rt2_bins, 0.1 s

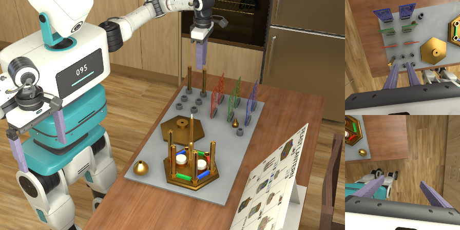R 274 -291 1167, 0 0 -100, 0 -100 0, 128. L 304 475 1080, 0 -1 -100, 22 -97 1, 28. Base. Camera 1096 -835 1997, -46 65 -61, 82 57 -1

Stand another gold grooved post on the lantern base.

0 128 128 128 128 128 128 0 125 140 128 128 128 128 199 128 128 128
